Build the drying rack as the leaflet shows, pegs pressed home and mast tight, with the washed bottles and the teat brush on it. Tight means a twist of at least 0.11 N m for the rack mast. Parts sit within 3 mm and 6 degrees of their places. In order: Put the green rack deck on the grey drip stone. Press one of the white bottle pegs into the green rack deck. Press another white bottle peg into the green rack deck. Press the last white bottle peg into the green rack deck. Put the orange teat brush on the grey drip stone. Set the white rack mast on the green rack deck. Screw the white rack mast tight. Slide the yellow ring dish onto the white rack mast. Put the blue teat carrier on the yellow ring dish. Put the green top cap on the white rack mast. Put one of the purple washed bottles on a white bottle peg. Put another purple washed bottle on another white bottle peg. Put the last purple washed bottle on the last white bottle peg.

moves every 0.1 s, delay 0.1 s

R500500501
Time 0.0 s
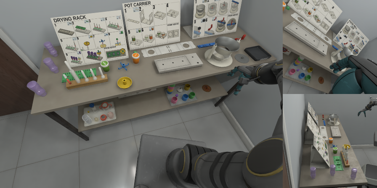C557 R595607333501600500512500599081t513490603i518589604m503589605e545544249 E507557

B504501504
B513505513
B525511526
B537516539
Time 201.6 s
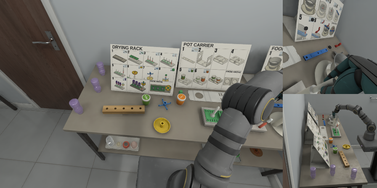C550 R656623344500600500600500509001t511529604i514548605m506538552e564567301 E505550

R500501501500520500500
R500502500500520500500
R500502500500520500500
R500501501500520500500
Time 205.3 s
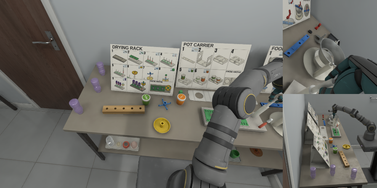C550 R657622344499600500599501483006t512526604i513553606m506536563e564572305 E505550

R499500501500461500500
R499500501500461500500m500500499
R499500501500462500500
R499500501500463500500
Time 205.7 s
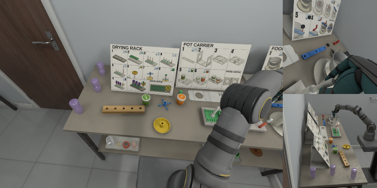C550 R656623344499600500597501523006t512526604i513553606m506537562e566564296 E505550

R500500501500464500500
R500499501500467499500m499500500
R500499501501478499500
Rm499500501
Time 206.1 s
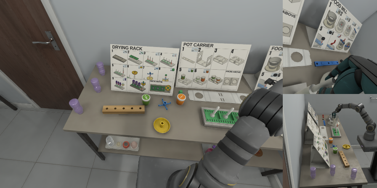C550 R656622344500600500578500562006t512526604i513553606m505537561e571561288 E505550

R499500500500497500500
hold
hold
hold
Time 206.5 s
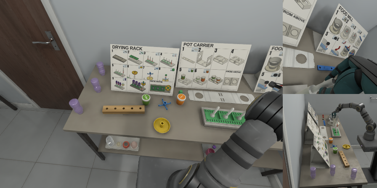C550 R656622344500600500577500564006t512526604i513553606m505537562e572561287 E505550

hold
Rt500503500i500495500
Rt500504500
Ri501494500
Rt501500500i500497499
Rt501505498i501493497
R500501500t501509497i502489496m501500497
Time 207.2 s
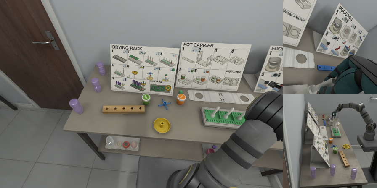C550 R656622344500600500577500564002t513528604i513549606m505537562e572561287 E505550

Rt501511496i502487495
R499501501
R499501501t501508498i502490497m500500497
R500501501t500505499i501493498
Rt501507498i502491497m500500497
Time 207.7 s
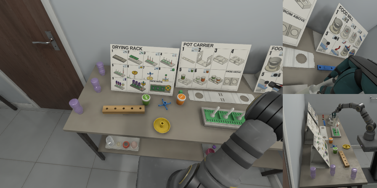C550 R656623344500600500577500564002t513528604i513549605m506537557e572561287 E505550

R500502500t501508498i502490497
Rt501510497i502489496m500500498
Rt501511496i501488495m500500498
Rm500500498
Rm500500498
Rm500501498
Ri502488496
hold
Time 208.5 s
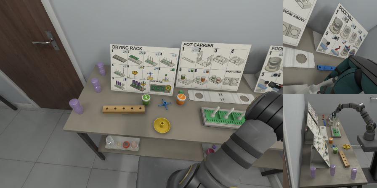C550 R656623344500600500577500564001t513529604i513548605m506538552e572561287 E505550

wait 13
R500502501500504500500
R500502501500515501500
R500502501500526501500
R500501500500534500500
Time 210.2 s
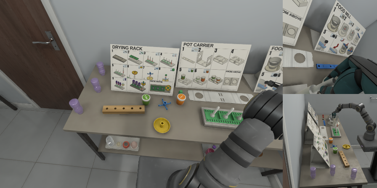C550 R656623344499600500585500553001t512529604i513548605m506538552e570562290 E505550

R500502500499538500500
R500501500499539500500
R500502500499540500500
R500501500499540499500
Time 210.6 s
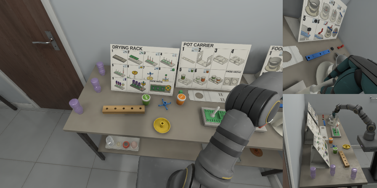C550 R656623344499600500600501506001t511529603i513548605m506538552e564566300 E505550

R500501501499540499500t504511497
R500502501499537499500
R500502501500526499500
hold
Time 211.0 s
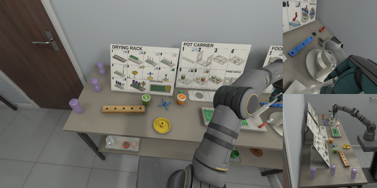C550 R657623344500600500595500468001t511529604i513548605m506538552e565575307 E505550

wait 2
R500500500t504511497i502490496
Rt502505499i501495499
Rt500499500i499500500
Ri500501500
Rt500498500i500501500
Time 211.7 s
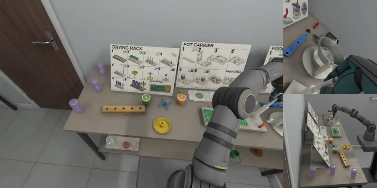C550 R657623344500600500594500466004t511527604i513549606m506538552e565576307 E505550

Rt500498500i500502500
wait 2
Rt501501500i500502500m500500502
Rt501501500m500499504
Rm500497505
Rm500500504
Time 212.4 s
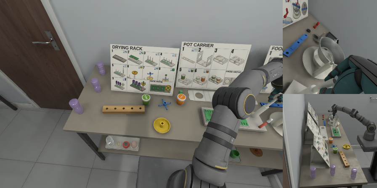C550 R657623344500600500594500466006t512526604i513552606m506537555e565576307 E505550

Rm500500504
Rt501499501m500500504
Rm499500505
Rt501500500m499500503
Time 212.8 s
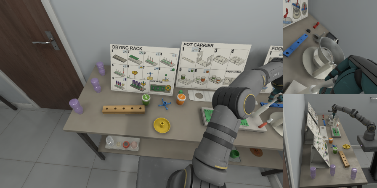C550 R657623344500600500594500466006t512526605i513553606m506536560e565576307 E505550

Rm499501503
Rm500501503
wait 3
R500500501
hold
Rm500500501
R501500501
hold
Rm500500499
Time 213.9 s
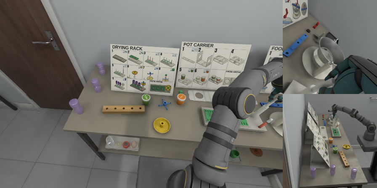C550 R657623344500600500594500466006t513526604i513553606m505537563e565576307 E505550

hold
hold
R500500501500493500500
R500500501500481500500
R500500501500469500500
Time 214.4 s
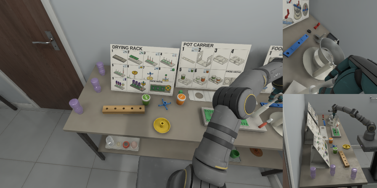C550 R657623344500600500598500478006t513526604i513553606m505537562e565574306 E505550

R499500500500463500500
R499500500500461500500m500499500
R499500500500461500500
R500500500500462499500
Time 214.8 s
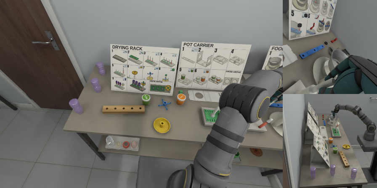C550 R656623344499600500597501524006t513526604i513553606m505536562e564565298 E505550

R500500500500463499500
R500500501500464500500
R500499501500467500500
R500499501500478500500
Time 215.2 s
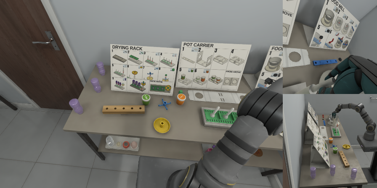C550 R656623344500600500582500557006t513526604i513553606m505536561e570561289 E505550

hold
Rm500501501
R500500500
hold
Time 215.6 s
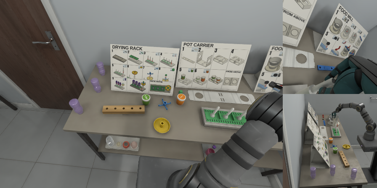C550 R656623343500600500576500565006t513526604i513553606m505537562e572561287 E505550

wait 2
Rt500503500i500495500
Rt500504500i500494500
Rt500504500i500493499
Rt500501500i500496499
R500501501t500505498i501492497m500500499
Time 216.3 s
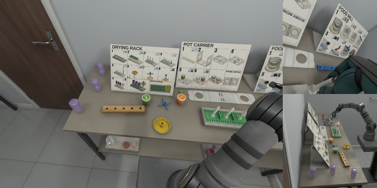C550 R656623344500600500576500564002t513528604i513548606m505537562e572561287 E505550

Rt501510497i502488496m500500497
R500502500t501512496i502486495
R499502500i502487495m500500497
Rt501512496m500500497
hold
R500502501m500500497
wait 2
Rm500500498
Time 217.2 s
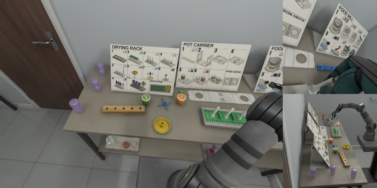C550 R657623344500600500576500564001t512529604i513548606m505537554e572561287 E505550

hold
hold
Rm500501498
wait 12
R500501500500503500500
R499502500500515500500
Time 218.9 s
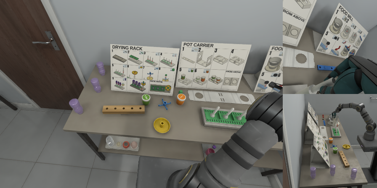C550 R657623344500600500578500563002t512529604i513548605m505538553e572561287 E505550

R499502500500527500500
R499502500500535500500
R500502500500538500500
R500501500500539500500
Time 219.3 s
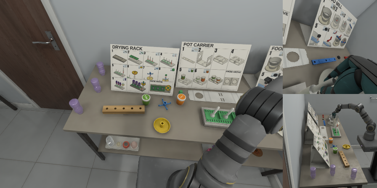C550 R656623344500600501594500534001t511529604i513548606m505538553e566563294 E505550

R500501500499539500500
R500502500499540500500
R500502500499540500500
R500502501499537499500t504512496
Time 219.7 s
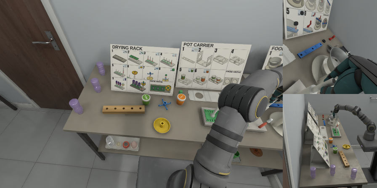C550 R657623344499600501598501483002t511529604i513547605m505538553e564570304 E505550

R500502501499526499500
hold
R500501500
hold
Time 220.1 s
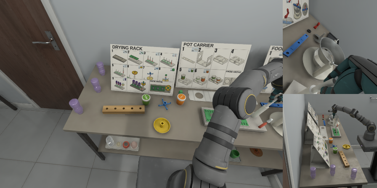C550 R657623344500600500594500466002t511529604i513547605m505538553e565576307 E505550

hold
R500500500t503508498i501491497
Rt501502499i500497499
Rt500499500i500501500
Rt500499500i500501500
Rt500498500i500502500
Rt500498500
Ri499502500
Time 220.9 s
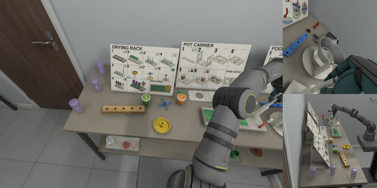C550 R657623344500600500594500466007t510525604i513551606m505538553e565576307 E505550

Rt501500500
Rt501501500i500502500m500500501
Rt501501500m500501503
Ri500502500m500499504
Rt501500501m500498507
hold
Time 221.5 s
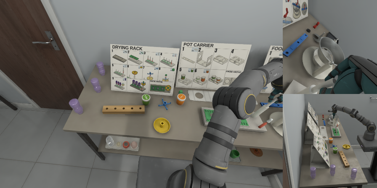C550 R657623344500600500594500466006t512526605i513553606m505537559e565576307 E505550

Rt501500500m500501503
Rm500500502
Rm500500503
hold
Rm500500503
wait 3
R500500501m499500501
hold
hold
R500500501500493500500
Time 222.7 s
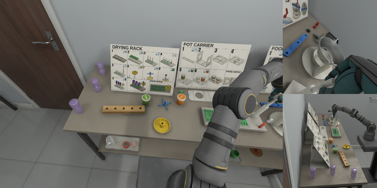C550 R657623344500600500594500466006t512526604i513553606m505536563e565576307 E505550

R501500501500481500500
R500500501500469500500
R500500501500463500500m500501500
R500500501500461500500
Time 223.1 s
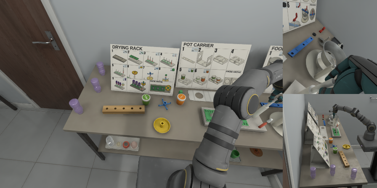C550 R657623344500600500600500495006t512526604i513553606m505536563e564569303 E505550

R500500501500461500500
R500500501500462500500m501500500
R499500501500463500500
R499500501500464500500
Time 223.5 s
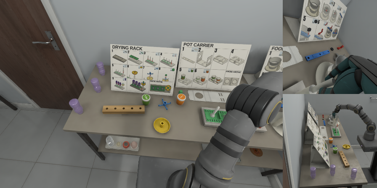C550 R656623344500600500594500534007t512526604i513553606m505537562e567562293 E505550

R500499501501467500500
R500499502501478500500
hold
hold
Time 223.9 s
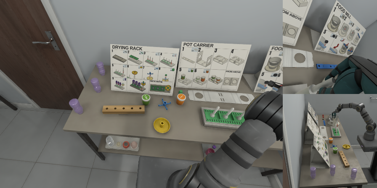C550 R656623344500600501577500564007t512526604i513553606m506537562e572561287 E505550

hold
Rm500499501
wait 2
Rt500503500i500495500
Rt500504500i500494500
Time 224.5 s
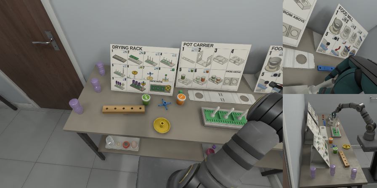C550 R656623344500600501576500565005t512526604i513552606m506536562e572561286 E505550

Rt501502500i501493500
Rt500499500i501493500
Rt501504499i501495498
Rt501509497i502491496m500500498
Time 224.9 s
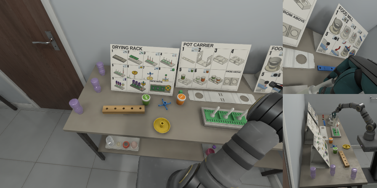C550 R656623344500600501576500565003t512526605i513548606m506536563e572561287 E505550

R499502500t501513496i502487494m500500497
Rt501513496
R500501500m500500497
Rm500500497
hold
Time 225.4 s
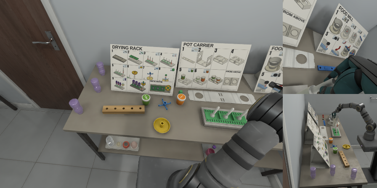C550 R656623344500600501576500565001t512528604i513547605m506536559e572561286 E505550

Rm500500497
hold
R500502500
Rm500500498
hold
R500501501
Rm500501498
hold
R500502500
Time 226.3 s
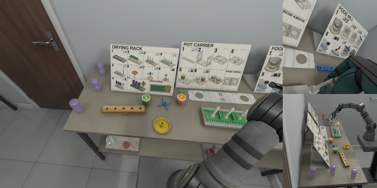C550 R656623344500600501576500565002t512528604i513547605m506538553e573561287 E505550

hold
hold
R500501500
hold
hold
hold
R500502500
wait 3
R500501501
hold
hold
R500502500
hold
hold
R500502500500503500500
R500502500499515500500
R500502500499526500500
